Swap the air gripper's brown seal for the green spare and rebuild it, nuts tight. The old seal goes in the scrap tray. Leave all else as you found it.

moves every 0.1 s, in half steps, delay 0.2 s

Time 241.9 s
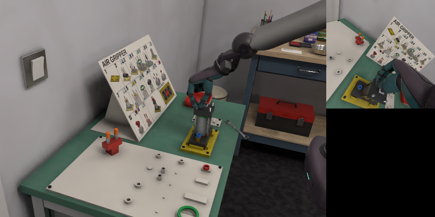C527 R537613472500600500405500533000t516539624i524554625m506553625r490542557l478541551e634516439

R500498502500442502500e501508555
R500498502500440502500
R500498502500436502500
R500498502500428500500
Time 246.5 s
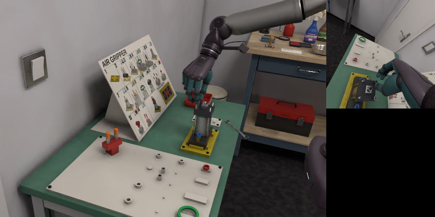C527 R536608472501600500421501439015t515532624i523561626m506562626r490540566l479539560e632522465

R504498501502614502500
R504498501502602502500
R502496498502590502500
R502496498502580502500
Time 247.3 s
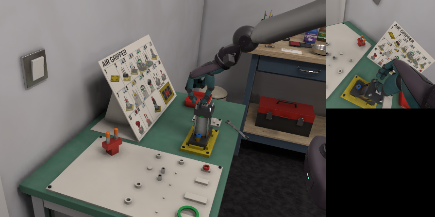C527 R537609472501600499410501543015t515532624i523561626m506562626r490540566l479539560e636515437

R500508502502576502500
R500514502504578502500
R500520502504580501500
R500516502502562500500
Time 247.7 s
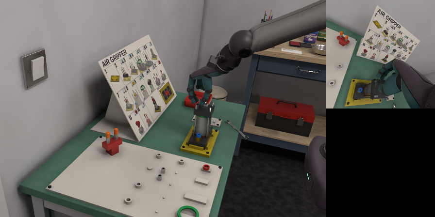C527 R537611472500600499434501575015t515532624i523561626m506562626r490540566l479539560e632515434

R500510502502538500500t500504500i500496500m501496500
Rt500505500i500495500m501494500
Rt500505500i500494500
Rt500505500i500494500m500494500
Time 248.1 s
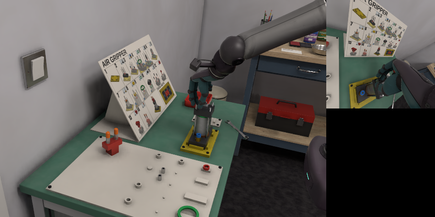C527 R536613472500600500456500590009t515535624i523558626m507559626r490540566l479539560e626516434

Rt499500500i500494500m500499500
Rt500503499i500499499m499497499
Rt500507497i499498498m499496497r500500498l500500499
Rt501511496i499497498m499494497r500500497l500500497
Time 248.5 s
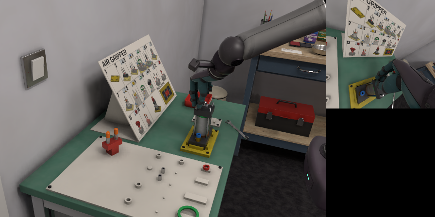C527 R536613472500600500457500590005t515536625i524554626m507557626r490540566l479539560e626516434

Rt501508498i499497499m500496498l501500497
R502498500500482502500m500496498r500500497
R502498500500462502500t500507498r500500497l501501497
R502498500500446500500
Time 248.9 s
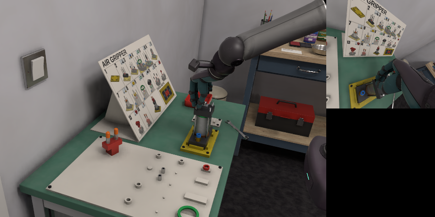C527 R536613472500600500455500589003t516538624i523554625m506555625r490540563l479539557e626516434

R502498500500442500500i499496498r500500497
R502498502500442500500t500508497r500500497l500500498
R502498502500442502500l500500498
R502498502500444502500r500501498l500500498
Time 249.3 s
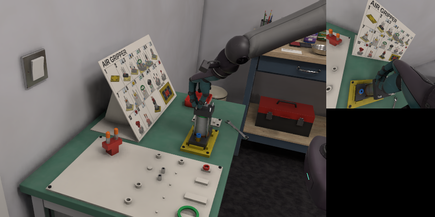C527 R536613472501600500431501572002t515538624i523554625m506556625r490540560l479540554e631516435

R502498502500444502500m500495498l500501498
R502498502502444502500r499501499
R502498502502444502500t500509497r499501499
R502498502502444500500l500501499
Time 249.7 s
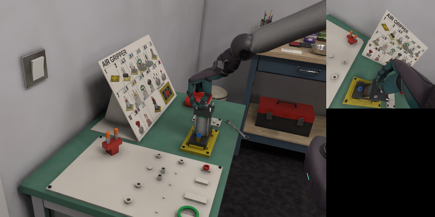C527 R537613472500600499412501548002t515538624i523554625m506555625r490541558l479541552e633515436

R502498502500444500500i499496499r500501499
R500498502500442502500r500501499
R500498502500442502500t501510497i499495498
R500498502500440502500r500501499
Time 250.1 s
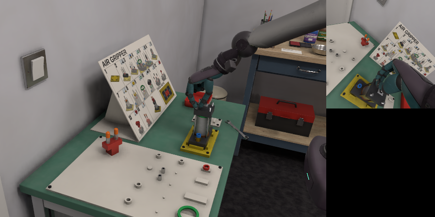C527 R537613472501600500402501519002t515538624i523554625m506555625r490542556l478541551e633516440

R500498502500438502500
R500498500500430502500
R500498500500422502500
R500498500500406500500
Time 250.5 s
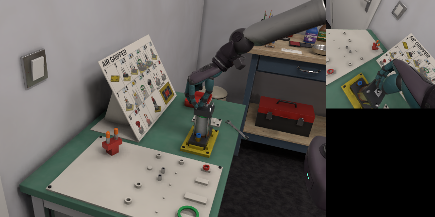C527 R537613473500600500401500486002t515538624i523554625m506554625r490543556l478542551e632517446

R500498500500390500500
R500498500498372500500
R500498500498362500500
R500500500498354500500
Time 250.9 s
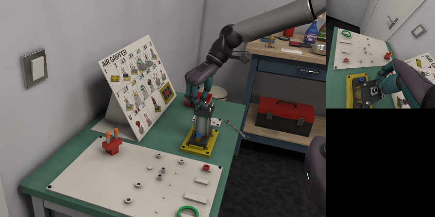C527 R536613473500600501424500435002t516538624i523553625m506554625r490543556l478542551e626521460

R500500500500350500500t496511496
R500500500500350500500
R500500500500352498500t497510497i499496499m500498499
R500500500500386498500t499504499i500498500m500499500
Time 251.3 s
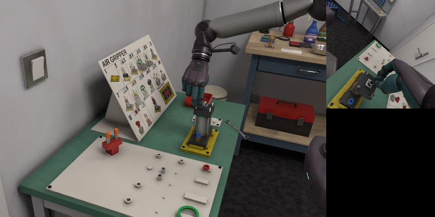C527 R536613473499600500494500400002t517538624i523554625m506554625r490543556l478542551e614533475

R500500498501430496500t502499500i500501500m500501500
Rt502497500i500503500m500503500
Rt501495500i500505500m500505500
Rm500504500
